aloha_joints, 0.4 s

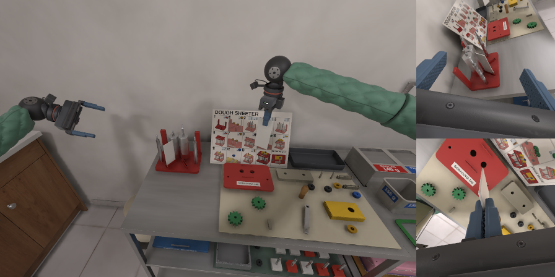R joints 82 63 -73 111 90 -101 4, 721 -378 1190, 0 0 -100, 68 -74 0, 2. L joints 58 51 -47 83 136 -80 72, 847 297 1198, -11 -94 -31, -79 28 -55, 110. Torso joints 790. Base. Camera 151 -18 1565, 79 -16 -59, -20 -98 0
[1.018, 0.885, -0.828, 1.442, 2.380, -1.400, 1.256, 1.00, 1.431, 1.102, -1.269, 1.929, 1.562, -1.754, 0.074, 0.02, 0.790, 0.000, 0.000, 0.000]

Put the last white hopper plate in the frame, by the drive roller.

[1.009, 0.886, -0.828, 1.442, 2.379, -1.397, 1.248, 1.00, 1.457, 0.870, -1.267, 1.838, 1.547, -1.798, 0.363, 0.00, 0.796, 0.000, 0.000, 0.000]
